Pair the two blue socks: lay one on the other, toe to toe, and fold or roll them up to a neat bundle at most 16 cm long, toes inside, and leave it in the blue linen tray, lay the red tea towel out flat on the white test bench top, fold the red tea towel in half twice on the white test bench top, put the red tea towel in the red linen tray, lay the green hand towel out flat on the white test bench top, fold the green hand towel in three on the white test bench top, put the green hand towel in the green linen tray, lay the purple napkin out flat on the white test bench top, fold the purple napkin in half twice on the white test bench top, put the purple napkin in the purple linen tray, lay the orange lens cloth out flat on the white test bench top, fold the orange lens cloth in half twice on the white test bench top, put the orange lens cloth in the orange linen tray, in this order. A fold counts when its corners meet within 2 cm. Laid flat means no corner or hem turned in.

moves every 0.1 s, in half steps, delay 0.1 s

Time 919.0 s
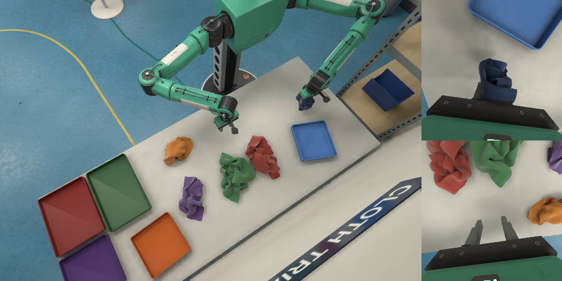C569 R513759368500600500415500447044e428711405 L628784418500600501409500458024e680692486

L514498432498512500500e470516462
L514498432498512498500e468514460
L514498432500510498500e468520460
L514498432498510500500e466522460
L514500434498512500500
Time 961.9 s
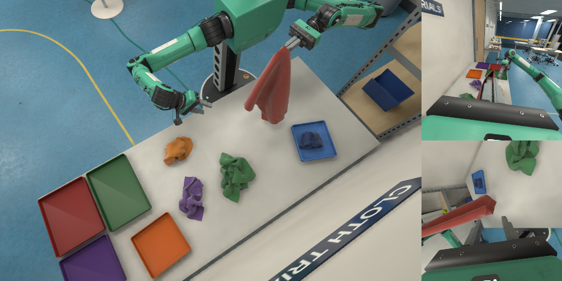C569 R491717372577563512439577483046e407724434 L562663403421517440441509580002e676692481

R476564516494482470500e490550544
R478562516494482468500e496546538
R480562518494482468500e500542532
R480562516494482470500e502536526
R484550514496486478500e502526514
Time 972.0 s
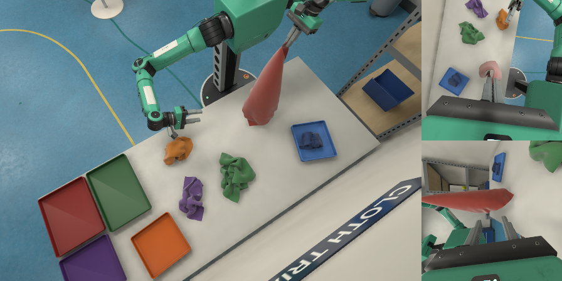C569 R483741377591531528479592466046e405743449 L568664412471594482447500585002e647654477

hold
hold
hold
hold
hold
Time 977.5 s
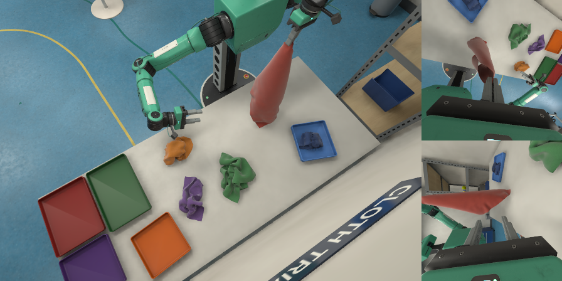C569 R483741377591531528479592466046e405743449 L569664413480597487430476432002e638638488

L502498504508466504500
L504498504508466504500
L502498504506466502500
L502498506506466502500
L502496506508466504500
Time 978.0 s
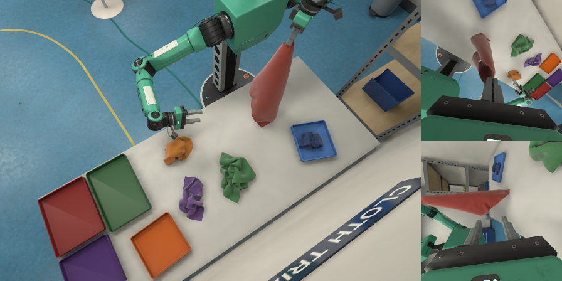C569 R483741377591531528479592466046e405743449 L569664413481597487456480413002e636635490

L502496506508466504500e486490506
L502498504506466504500
L502498504506468502500e494498498
L502496504508468504500e500506488
L502498504508466504500e496504492
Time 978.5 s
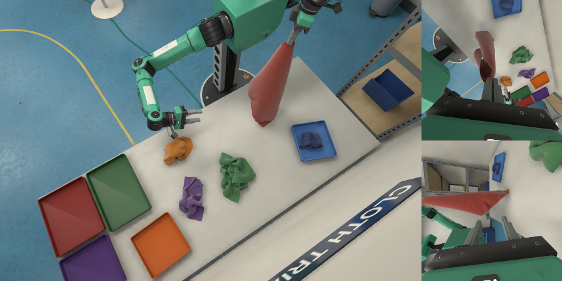C569 R483741377591531528479592466046e405743449 L569663413482598488485485402002e635634491

L504498504506466504500
L502498506506468502500
L500496506506474502500
L500498504504480502500
hold
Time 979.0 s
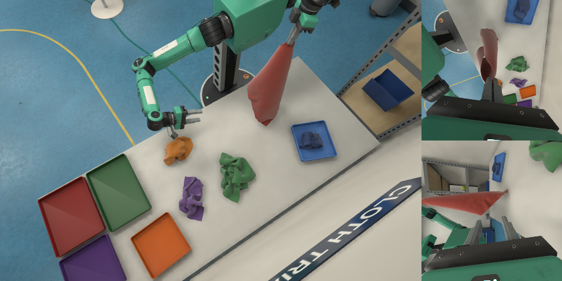C569 R483741377591531528479592466046e405743449 L569663413482598489512491401002e633633492

hold
hold
hold
hold
L500498504500498500500
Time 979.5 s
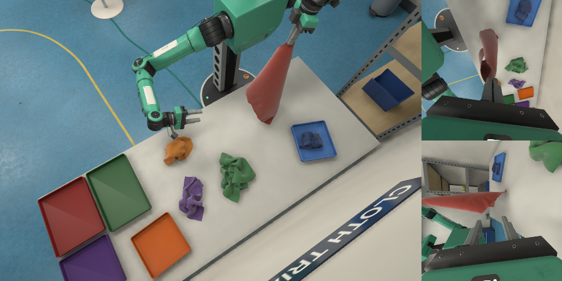C569 R483741377591531528479592466046e405743449 L570663413482598489513491401002e633633492

hold
hold
hold
hold
hold
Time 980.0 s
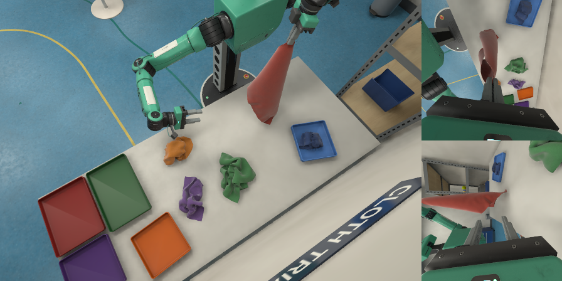C569 R483741377591531528479592466046e405743449 L569663413483598489513491401002e633633492

hold
hold
hold
hold
hold
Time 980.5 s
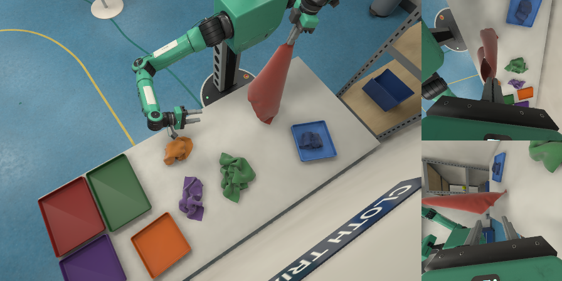C569 R483741377591531528479592466046e405743449 L569663413483598489513491401002e633633492

hold
hold
hold
hold
hold
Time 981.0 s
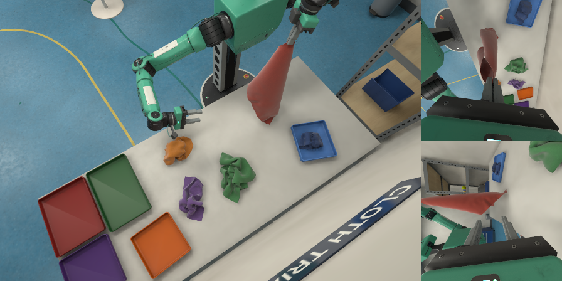C569 R483741377591531528479592466046e405743449 L569663413483598489513491401002e633633492

hold
hold
hold
hold
hold
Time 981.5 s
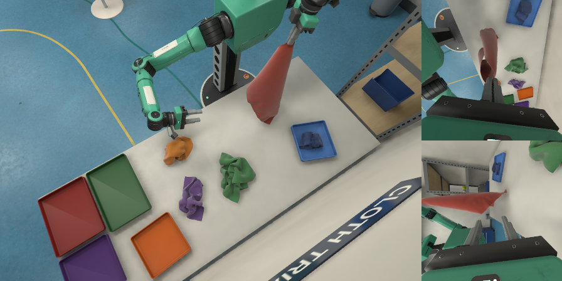C569 R483741377591531528479592466046e405743449 L569663413483598489513491401002e633633492

hold
hold
hold
hold
hold
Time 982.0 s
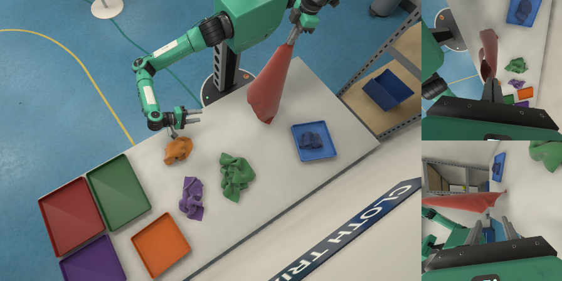C569 R483741377591531528479592466046e405743449 L569663413483598489513491401002e633633492

hold
hold
hold
hold
hold
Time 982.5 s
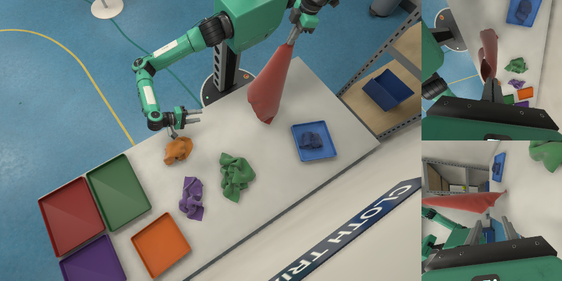C569 R483741377591531528479592466046e405743449 L569663413483598489513491401002e633633492

hold
hold
hold
hold
L506492504500498504500
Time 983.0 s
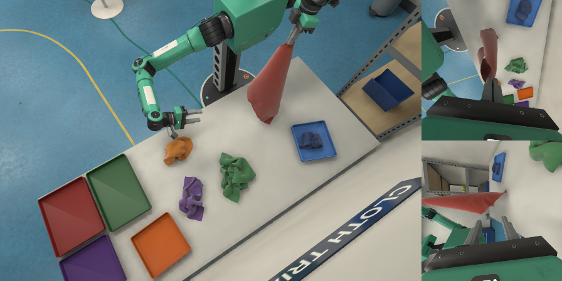C569 R483741377591531528479592466046e405743449 L569663413483598489513491401002e633633492

L512482506498496506500e516510498
L520472506496492510500e530514498
L526466506496490514500
L528464506496488516500
L528464506494488516500
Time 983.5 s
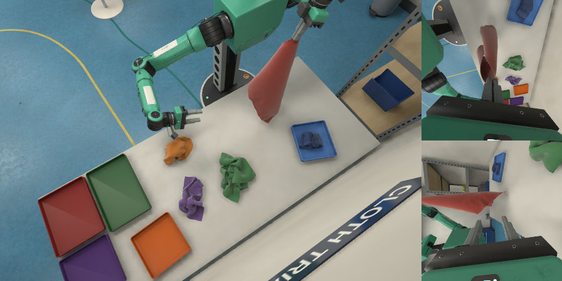C569 R483741377591531528479592466046e405743449 L574657414475596485520490402002e639635493

L526464506494488514500
L524464506496490514500
L520470506496492512500
L516478506496494508500
L510488506498496504500
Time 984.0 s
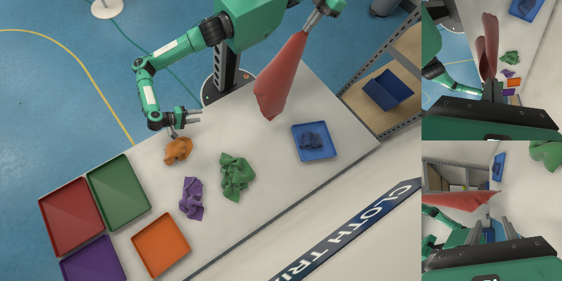C569 R483741377591531528479592466046e405743449 L580649414465591478530489405002e647635498

L502494504
hold
hold
hold
hold
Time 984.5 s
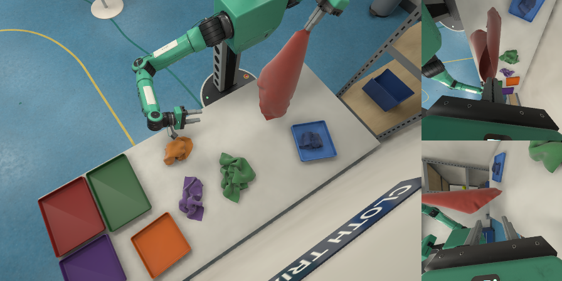C569 R483741377591531528479592466046e405743449 L580648414464591478531489406002e647635499

hold
hold
hold
hold
hold
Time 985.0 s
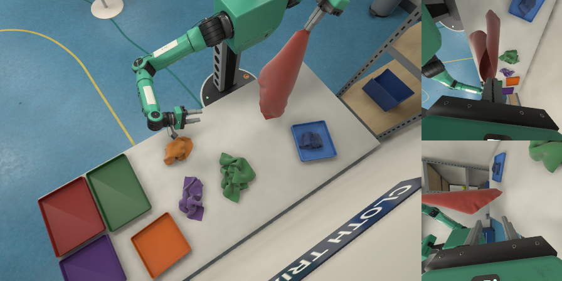C569 R483741377591531528479592466046e405743449 L581648414464591478531489406002e647635499

hold
hold
hold
hold
hold
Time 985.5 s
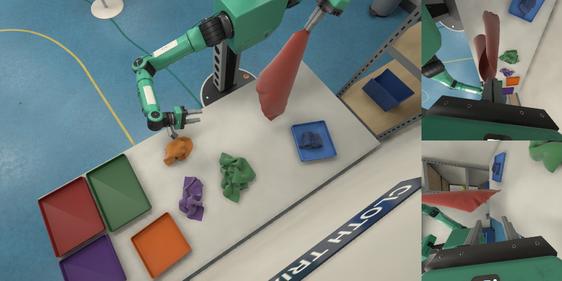C569 R483741377591531528479592466046e405743449 L581648414464591478531489406002e647635499

hold
hold
hold
hold
hold
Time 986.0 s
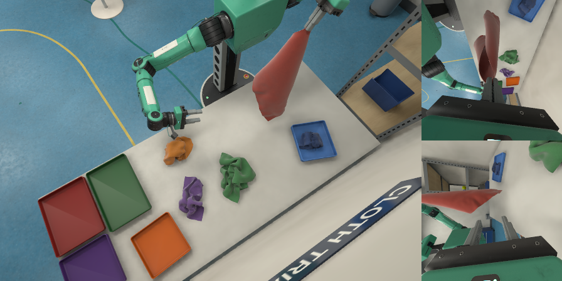C569 R483741377591531528479592466046e405743449 L581648414464591478531489406002e647635499

hold
hold
hold
hold
hold
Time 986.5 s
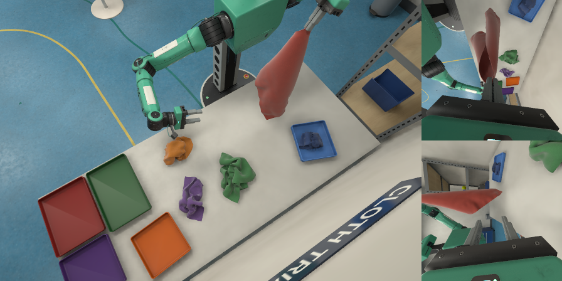C569 R483741377591531528479592466046e405743449 L581648414464591478531489406002e647635499

hold
hold
hold
hold
hold
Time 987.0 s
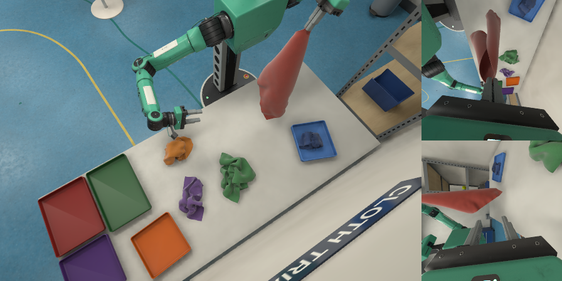C569 R483741377591531528479592466046e405743449 L581648414464591478531489406002e647635499

hold
hold
hold
hold
hold
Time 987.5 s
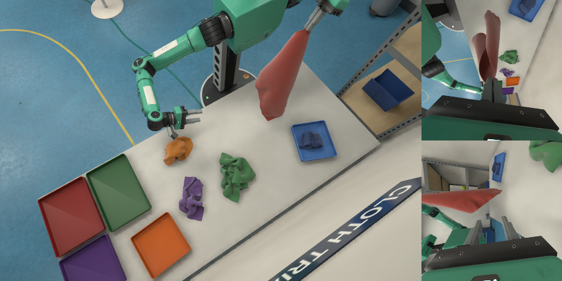C569 R483741377591531528479592466046e405743449 L581648414464591478531489406002e647635499

hold
hold
hold
hold
hold
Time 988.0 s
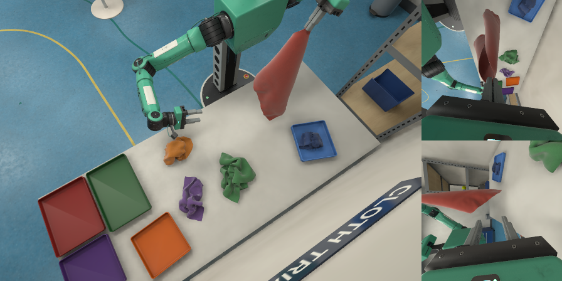C569 R483741377591531528479592466046e405743449 L581648414464591478531489406002e647635499

hold
hold
hold
hold
hold
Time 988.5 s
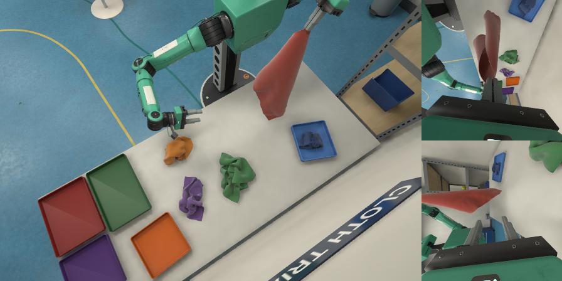C569 R483741377591531528479592466046e405743449 L581648414464591478531489406002e647635499

L502498504498506498500
L504498504498512494500
L504500502496520490500
L504500502496528488500
L504500504496530486500e484502484
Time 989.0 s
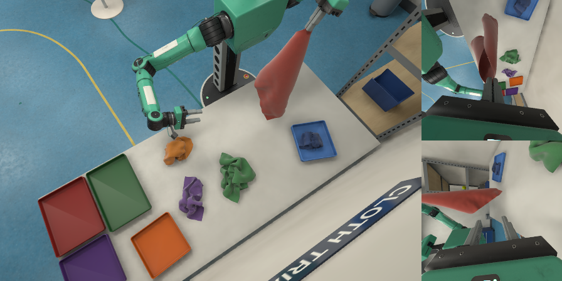C569 R483741377591531528479592466046e405743449 L581648414467593481516486402002e646636496

L506500502494530486500e482500486
L506500504494530486500
L506498504494532486500
L506498502496532486500
L506500502496530484500
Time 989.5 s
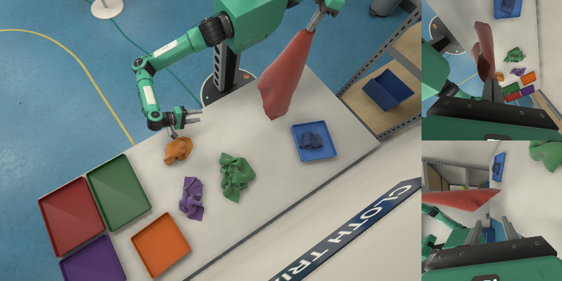C569 R483741377591531528479592466046e405743449 L583649414475596485486481403002e642637493

L504502502496530486500
L504500502494530486500
L506500502494532486500
L506500502494532486500e484498492
L506500502496530486500e484496494
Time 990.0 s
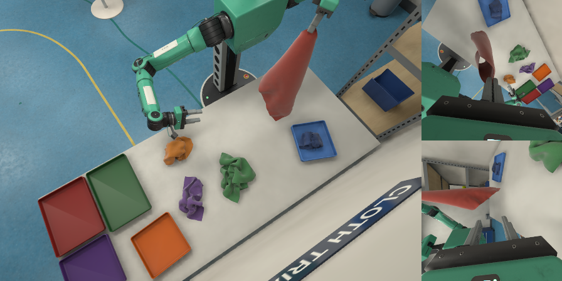C569 R483741377591531528479592466046e405743449 L584649413484598486456480412002e640638490

L504498502496530484500
L504498504494530484500
L504500502494530486500
L506500504496532486500
L506500502496532486500
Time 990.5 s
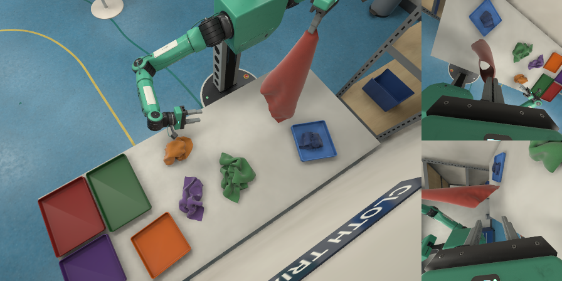C569 R483741377591531528479592466046e405743449 L585649413492599486434484427002e638637489

L506500502494530486500
L504500502494530486500
L506500504496530486500
L506500502496530486500e494498500
L506500502496532486500
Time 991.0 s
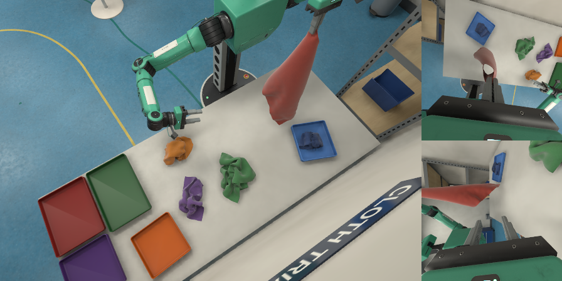C569 R483741377591531528479592466046e405743449 L586650412501598482413492452002e637637488

L506498502496530484500
L506500502500528482500e482492502
L506500502504528480500e472482508
L504498502506528480500e468480510
L504498502504528480500e470482508
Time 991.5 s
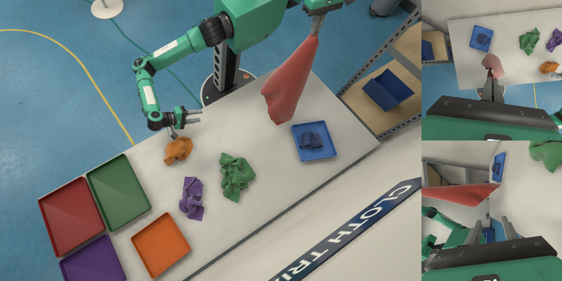C569 R483741377591531528479592466046e405743449 L587650412511598482403506475002e634635489

L506500502504528480500e476490502
L508500502506528480500e480494498
L506500502506526480500e476492502
L506500502506526480500e474488508
L504498504504528480500e478490506
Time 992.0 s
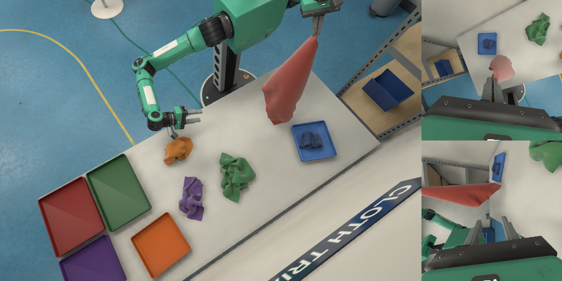C569 R483741377591531528479592466046e405743449 L589651411524595482403525501002e628632491

L506498504504528480500e486496500
L506500502506528480500e490500496
L508500502506526482500e490498498
L506500502506526480500e484492508
L504500502504528480500e480486514
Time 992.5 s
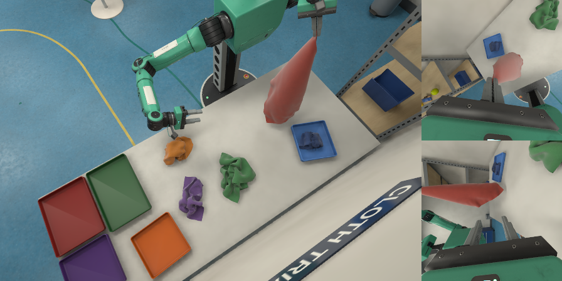C569 R483741377591531528479592466046e405743449 L590651411536591479412540526002e625630492

L504500502504528480500e486488512
L506500504506528480500e494496506
L508500502506528480500e498500502
L506500500506528482500e500500502
L506500502504526482500
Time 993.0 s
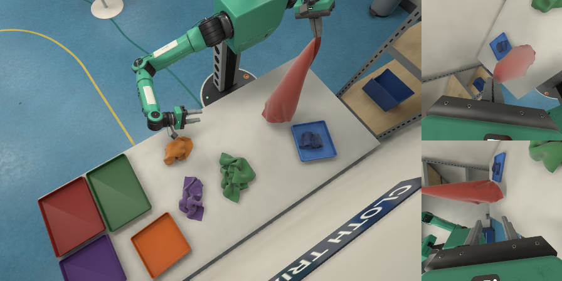C569 R483741377591531528479592466046e405743449 L591652410546584473431553549002e623628496

L506498502504526480500
L504498504504522484500
L502498504504516490500
L504498502502508494500
L502500502
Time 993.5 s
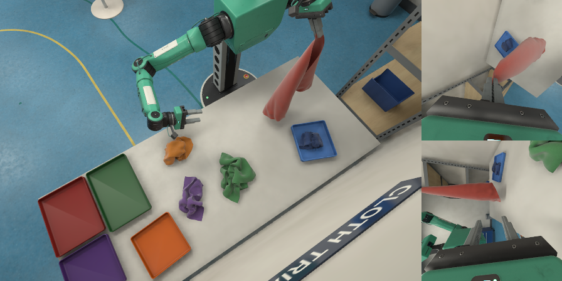C569 R483741377591531528479592466046e405743449 L592652410552579467450559563002e625627497

hold
hold
hold
hold
hold
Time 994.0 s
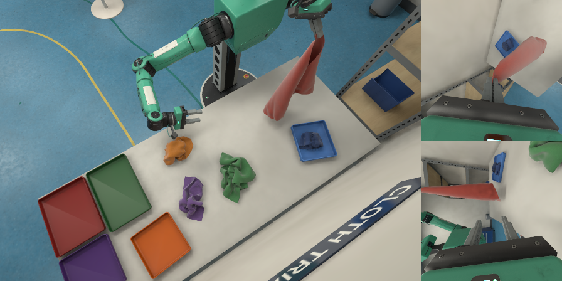C569 R483741377591531528479592466046e405743449 L592652410552579467450559563002e625627497

hold
hold
hold
hold
hold
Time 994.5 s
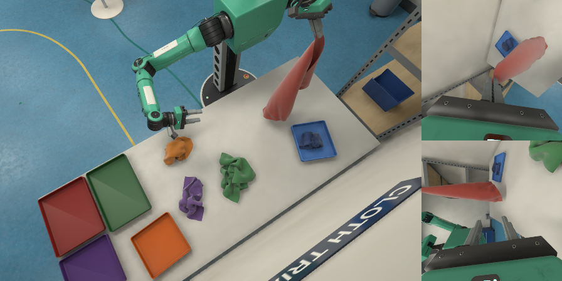C569 R483741377591531528479592466046e405743449 L592652410552579467450559563002e625627497

hold
hold
hold
hold
hold
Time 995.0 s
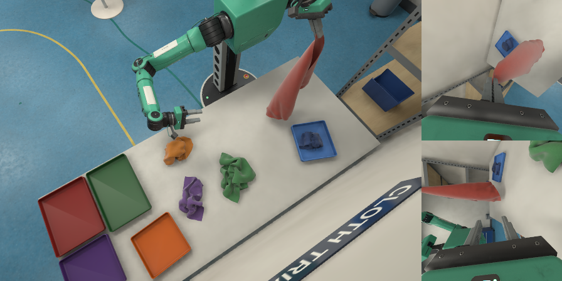C569 R483741377591531528479592466046e405743449 L592652410552579467450559563002e625627497

hold
hold
hold
hold
hold
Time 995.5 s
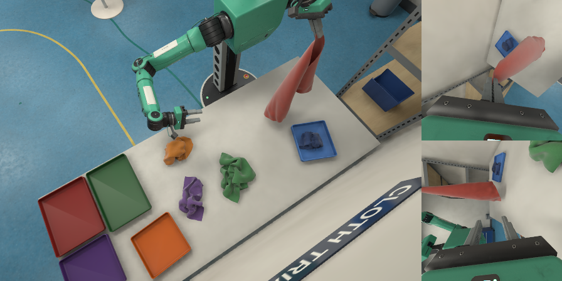C569 R483741377591531528479592466046e405743449 L592652410552579467450559563002e625627497

hold
hold
hold
hold
hold
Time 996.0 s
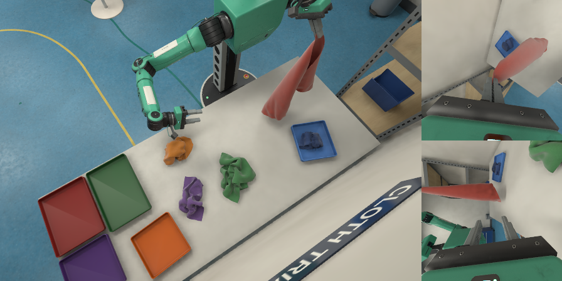C569 R483741377591531528479592466046e405743449 L592652410552579467450559563002e625627497

hold
hold
hold
hold
hold
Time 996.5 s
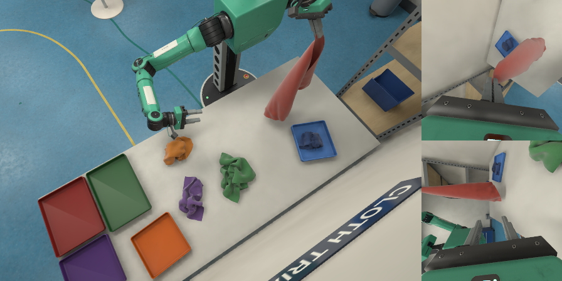C569 R483741377591531528479592466046e405743449 L592652410552579467450559563002e625627497

hold
hold
hold
hold
hold
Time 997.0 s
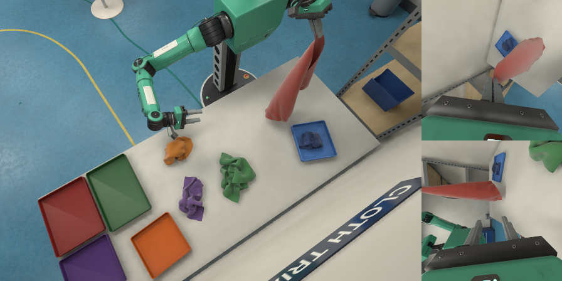C569 R483741377591531528479592466046e405743449 L592652410552579467450559563002e625627497

hold
hold
hold
hold
hold
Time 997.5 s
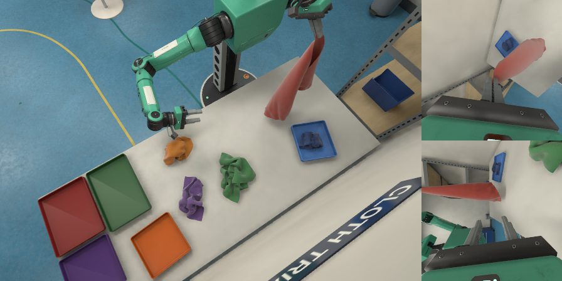C569 R483741377591531528479592466046e405743449 L592652410552579467450559563002e625627497

hold
hold
hold
hold
L502498506502506498500
